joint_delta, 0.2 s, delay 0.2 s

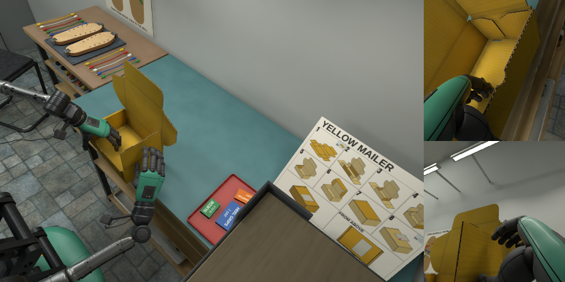R joints 2 10 9 92 132 -56 -79, 502 -168 115, 49 87 -12, 44 -12 89, 60, tips 17 10 123, 21 85 126, 4 86 125, -12 87 121, -27 88 109. L joints 57 37 -69 111 43 -69 33, 453 25 22, -7 6 -100, -81 58 9, 89, tips 15 5 125, 21 -99 125, 4 -99 125, -13 -99 122, -28 -99 105. Torso joints 272. Base. Camera 254 -634 826, 50 40 -76, 71 -70 10

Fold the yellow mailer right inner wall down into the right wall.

R553543471447447445441503t498498501i500500500m500500500r500500500l500499500 L500492493479520488490498t500500500i500500500m500506503r500500500l500500500 B500500500
